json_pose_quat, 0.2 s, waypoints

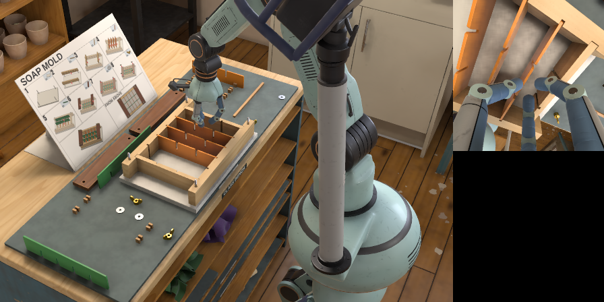R 407 -88 99, 3 2 -100, -1 -100 -2, 21, tips 0 -18 146, 16 9 147, -16 9 147. Base. Camera -285 1069 1168, 35 -66 -66, -88 -48 1
{"arm": {"position": [0.407, -0.088, 0.099], "rotation": [0.009, -1.000, 0.005, -0.014], "gripper": 0.021, "thumb": [0.000, -0.018, 0.146], "index": [0.016, 0.009, 0.147], "middle": [-0.016, 0.009, 0.147]}, "base": [0.000, 0.000, 0.000]}

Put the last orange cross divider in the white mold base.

{"arm": {"position": [0.422, -0.121, 0.115], "rotation": [0.009, -1.000, 0.004, -0.013], "thumb": [0.000, -0.018, 0.147], "index": [0.016, 0.010, 0.146], "middle": [-0.017, 0.009, 0.146]}}
